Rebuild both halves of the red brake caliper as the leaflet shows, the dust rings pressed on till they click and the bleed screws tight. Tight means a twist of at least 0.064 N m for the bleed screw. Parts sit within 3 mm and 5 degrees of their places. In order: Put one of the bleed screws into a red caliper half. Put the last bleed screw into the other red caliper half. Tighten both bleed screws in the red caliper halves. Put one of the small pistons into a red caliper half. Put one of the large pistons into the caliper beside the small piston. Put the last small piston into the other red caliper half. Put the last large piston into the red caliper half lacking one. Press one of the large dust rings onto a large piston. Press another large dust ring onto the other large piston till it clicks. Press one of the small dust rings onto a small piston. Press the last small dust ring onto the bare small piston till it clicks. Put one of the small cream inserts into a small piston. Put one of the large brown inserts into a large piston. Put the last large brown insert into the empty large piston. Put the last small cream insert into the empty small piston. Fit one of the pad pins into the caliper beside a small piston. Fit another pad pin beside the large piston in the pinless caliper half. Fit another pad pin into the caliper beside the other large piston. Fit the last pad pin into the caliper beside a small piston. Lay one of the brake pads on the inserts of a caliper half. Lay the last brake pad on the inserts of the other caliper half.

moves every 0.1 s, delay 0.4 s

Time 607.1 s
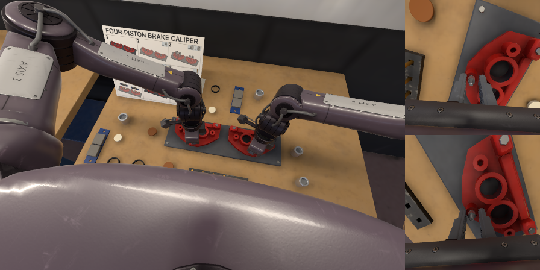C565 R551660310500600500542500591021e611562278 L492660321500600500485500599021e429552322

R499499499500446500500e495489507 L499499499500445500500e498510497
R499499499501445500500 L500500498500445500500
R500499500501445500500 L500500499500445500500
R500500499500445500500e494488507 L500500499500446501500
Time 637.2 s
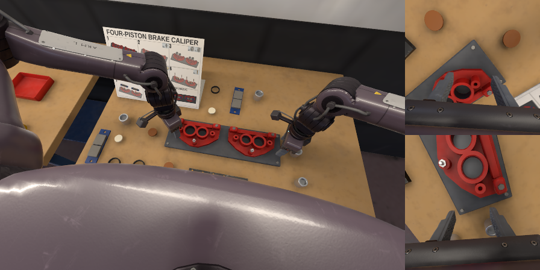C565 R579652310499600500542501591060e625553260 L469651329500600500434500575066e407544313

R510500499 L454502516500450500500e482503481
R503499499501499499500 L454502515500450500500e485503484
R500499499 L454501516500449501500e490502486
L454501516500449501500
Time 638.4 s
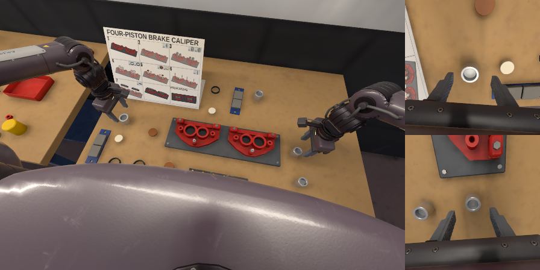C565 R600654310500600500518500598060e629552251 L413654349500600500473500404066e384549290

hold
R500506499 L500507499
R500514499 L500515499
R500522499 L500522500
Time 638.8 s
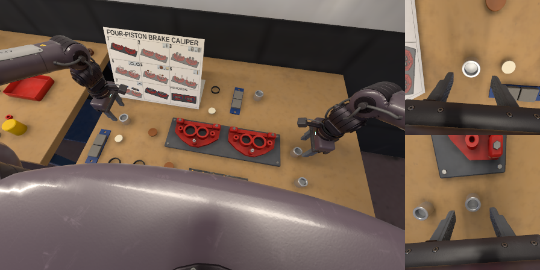C565 R600654310500600500518500598060e629552251 L411654350500600500482500402066e384550290

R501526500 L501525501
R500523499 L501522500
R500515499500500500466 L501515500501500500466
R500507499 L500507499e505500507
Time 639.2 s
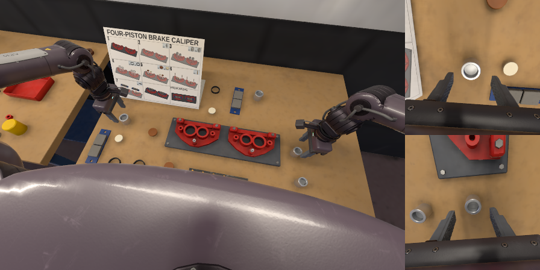C565 R600658311500600500518500598060e629553252 L411659350500600500482500402066e384551292

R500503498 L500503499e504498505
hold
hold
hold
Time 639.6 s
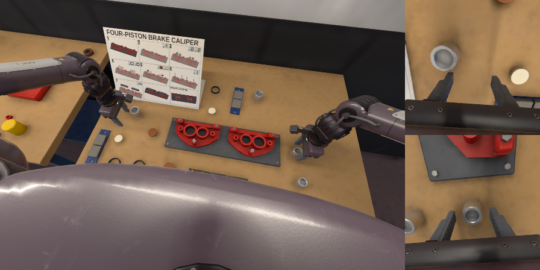C565 R600667310500600499518501598060e627557254 L411668351500600500482500402066e387554294

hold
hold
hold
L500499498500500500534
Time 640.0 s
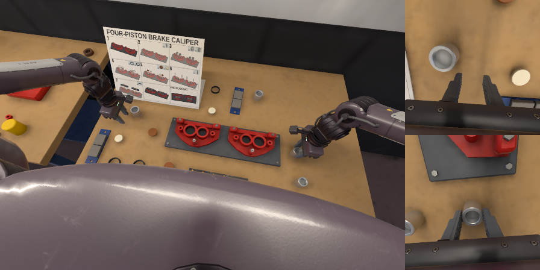C565 R600668310500600500518500598036e627557255 L411668351500600500482500402036e387553296

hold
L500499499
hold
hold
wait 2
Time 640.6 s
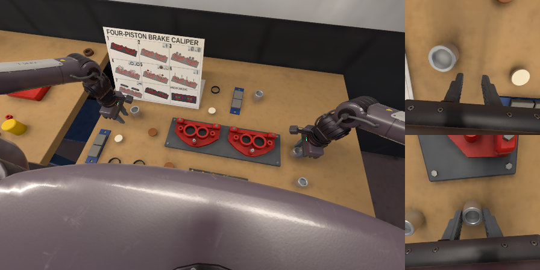C565 R600668310500600500518500598035e627557255 L411668351500600500482500402032e387553295

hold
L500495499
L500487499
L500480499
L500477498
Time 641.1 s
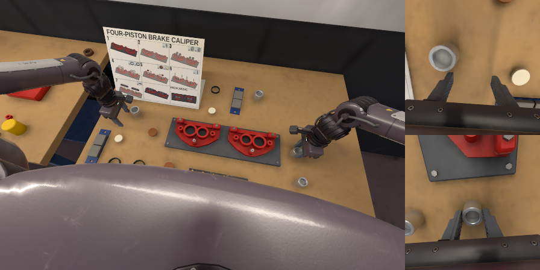C565 R600668310500600500518500598035e627557255 L411668351500600500482500402066e387553295

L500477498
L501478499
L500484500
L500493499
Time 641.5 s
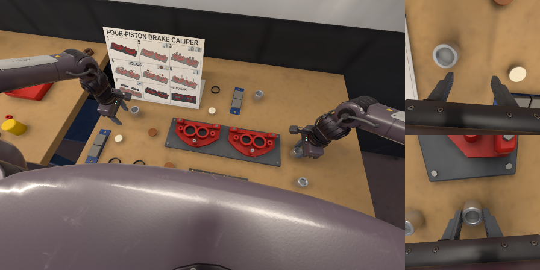C565 R600668310500600500518500598035e627557255 L411663351501600500482500402066e386552294

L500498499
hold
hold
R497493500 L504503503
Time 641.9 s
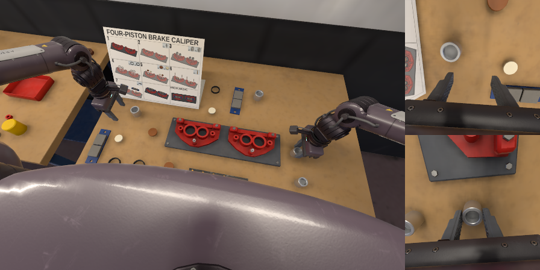C565 R600668311500600500518500598035e627557255 L411654351500600500482500402066e384549291

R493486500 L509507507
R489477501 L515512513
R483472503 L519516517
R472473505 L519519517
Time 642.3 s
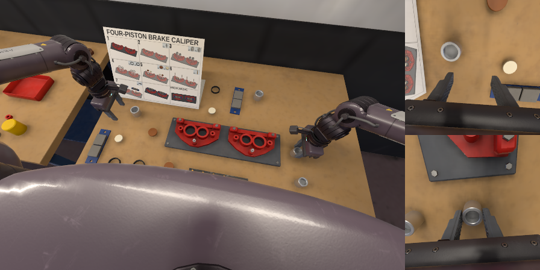C565 R600668310500600499518501598035e627557255 L411654351500600500482500402066e384549291

R461478507 L515519513
R454485508e486497531 L509516508
R451491508 L505512504500500500466
R451495509 L502507501
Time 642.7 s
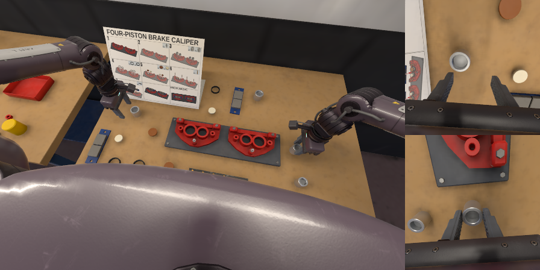C565 R596660311500600500518500598035e627555255 L416658356500600500482500402066e390552299

R451498509 L500503499
R452499509
R452500508
R452500508e467502533
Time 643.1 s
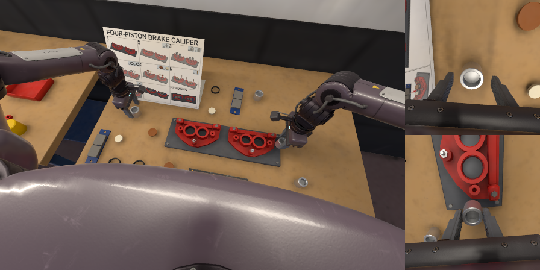C565 R576652315500600500518500598035e622554266 L422667361500600500482500402066e396555304

R451499509e464493533 L501499499
R452498510e461496530
R452499509e460500526
R453499508
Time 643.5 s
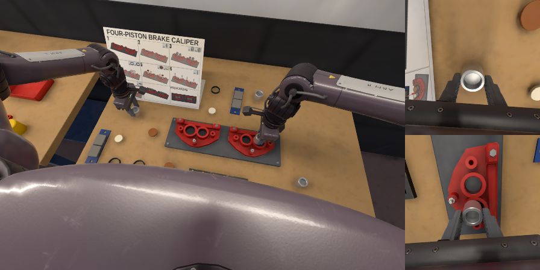C565 R555652320500600499518501598035e611557280 L422668361500600500482500402042e397556305

R453499509e457498520
R452499509e453496518
R453499509e453498514
R460502507e459503509
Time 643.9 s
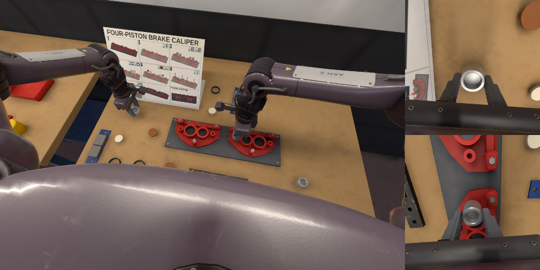C565 R533652324500600499518501598035e594556293 L422668361500600499482499402041e397556305

R469504505e467505505
R480504503
R488502501
R495500500
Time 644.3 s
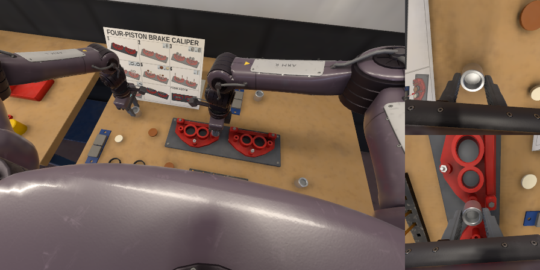C565 R515652328500600499518501598035e574556301 L422668361500600499482499402041e397556305

hold
hold
hold
hold
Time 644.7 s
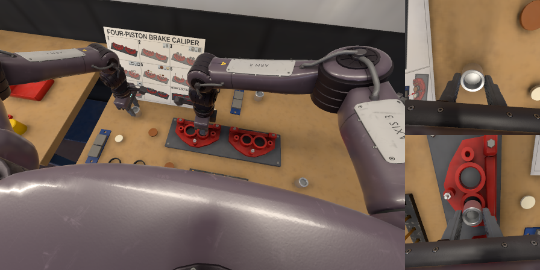C565 R502654330500600499518501598035e564557302 L423668361500600499482500402041e397556305

R502499499 L501499498
L502499498
R502499499
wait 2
R501499498
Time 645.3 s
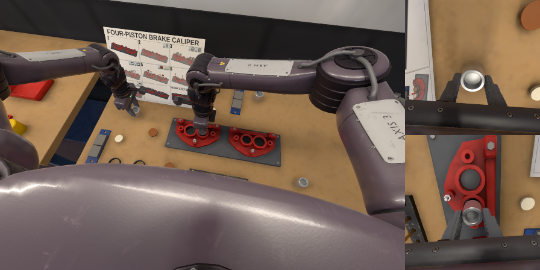C565 R502654331500600499518501598035e564557302 L423668361500600500482500402041e397556305

R501500498
R500502498
R499505499
R500506499
R501508498
R501510498
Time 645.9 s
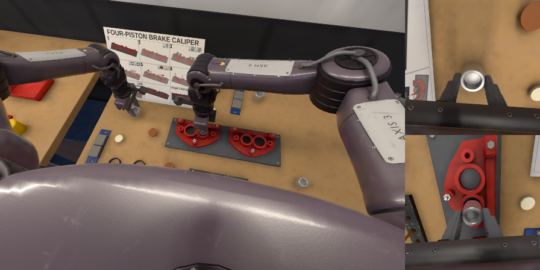C565 R502654331500600499518500598035e564557303 L423668361500600499482500402041e397556305

R501510499
R501509499
R501507498
R501504498
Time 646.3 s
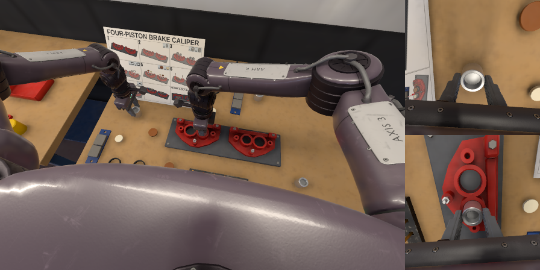C565 R501658331500600499518501598035e563559302 L423668361500600499482499402041e397556305

R501501499
hold
hold
R501501499501500500515
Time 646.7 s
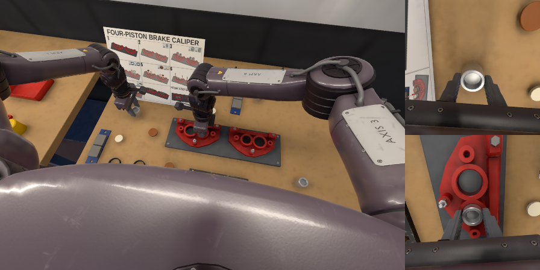C565 R501662331500600499518501598035e562562302 L423668361500600499482499402041e397556305

hold
hold
hold
hold
hold
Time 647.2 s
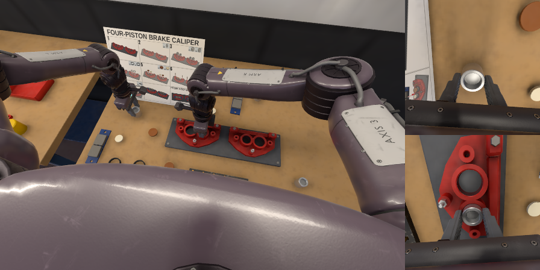C565 R501662331500600500518500598035e562562302 L423668361500600500482500402041e397556305

R501494498
R502487498
R508483495500500500510
R519482489
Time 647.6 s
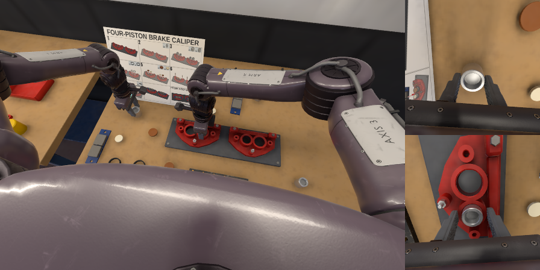C565 R501662331500600500518500598050e562562302 L423668361500600499482499402041e397556305

R531485483
R541491478e543490492
R546496474e545493488
R547497474e546493484
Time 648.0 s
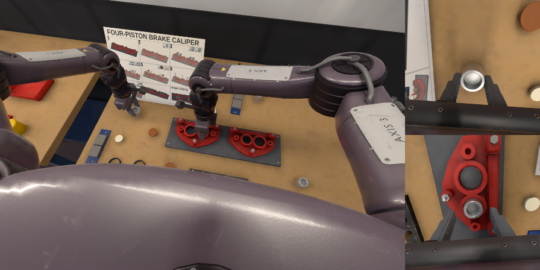C565 R504657329500600500518500598060e565560302 L423668361500600499482500402041e397556305

R547498474
R547498474
R547498474
R547499474
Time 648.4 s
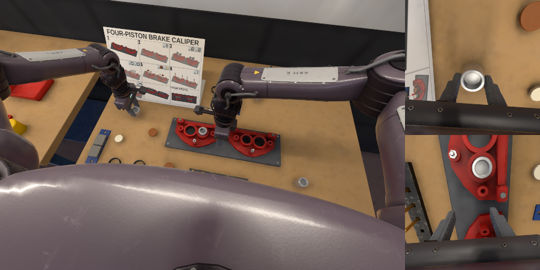C565 R521653320500600500518500598060e583556299 L423668361500600499482500402041e397556305

R547499474
R547500474e536492463
R546500474
R546500475
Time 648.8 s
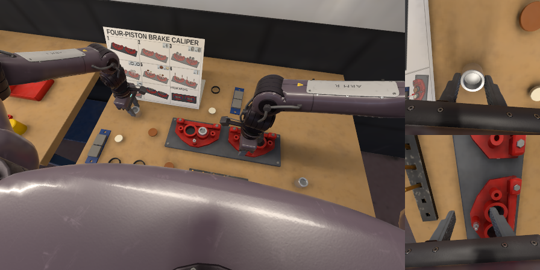C565 R539653311500600500518500598060e603553288 L423668361500600500482500402041e397556305

R547501474
R547501474
R546501474
R546502474
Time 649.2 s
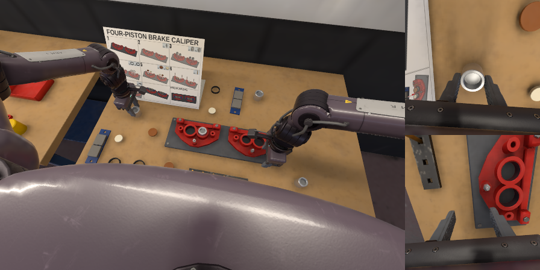C565 R562653298500600500518500598060e619551271 L422668361500600500482500402041e397556305

R543502476
R536501480
R526500485
R516500491
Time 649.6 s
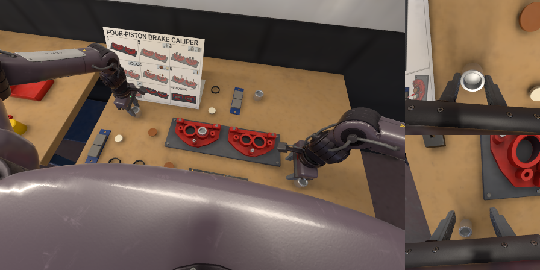C565 R582653288500600500518500598060e630550246 L422668361500600499482500402041e397556305

R509500495
R504500498500500500500
hold
hold
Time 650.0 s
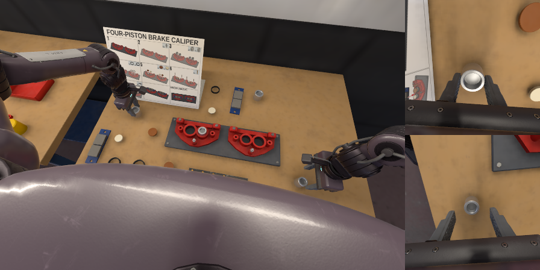C565 R596654280500600500518500598060e632550226 L422668361500600500482500402041e397556306

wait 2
R499499499
R498499499
hold
R499500499
hold
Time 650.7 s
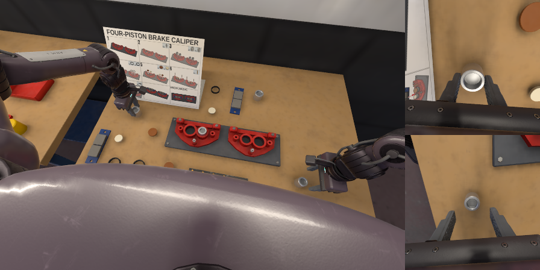C565 R598654280500600500518500598060e632550223 L422668361500600500482500402041e397556305

hold
R500506499
R500514499
R500522499
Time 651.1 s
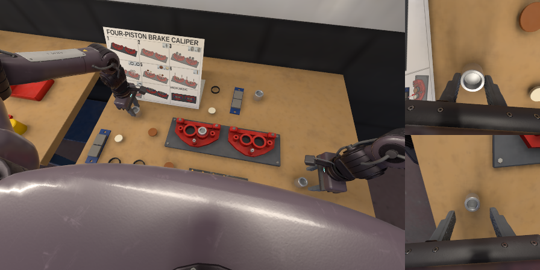C565 R597654280500600500518500598060e632550224 L422668361500600500482500402041e397556305

R501526498
R500522498
R500515499500500500466
R500508499
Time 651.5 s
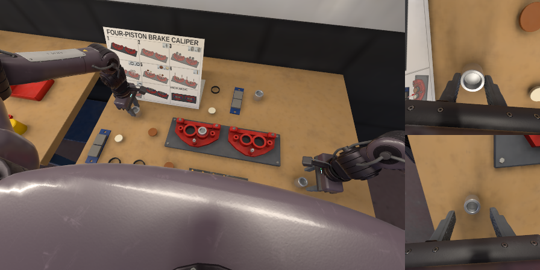C565 R597657280500600500518500598060e632551225 L422668361500600500482500402041e397556305

R499504499
hold
hold
hold
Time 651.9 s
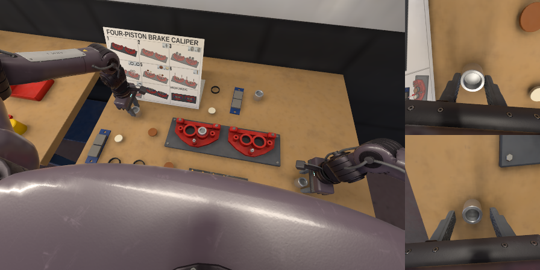C565 R597667279500600499518501598060e632552231 L422668361500600500482500402041e397556305

hold
hold
R498493501 L503492497
R495485504 L507484496
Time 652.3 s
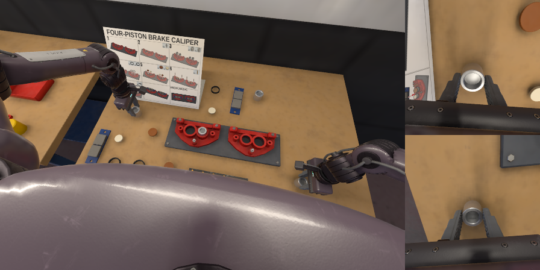C565 R597668280500600500518500598035e632553231 L422668361500600500482500402041e397556305

R491476506 L511476494
R486472509 L516472491e497486498
R477475518 L529476487
R469481526 L541484482
R465487531 L546491480
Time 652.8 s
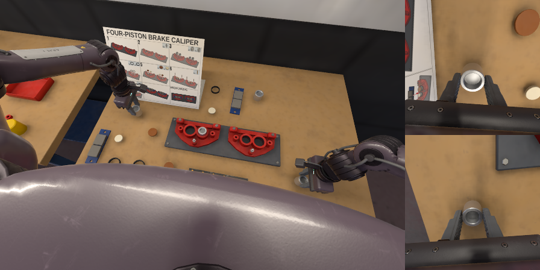C565 R596664281500600500518500598035e632552231 L424663360500600500482500402041e396555304

R463490532e485498556 L547494480500500500500
R462491531e483497553 L547495479
R463490530e479498549 L547494478
R463490529e477499545 L547494477
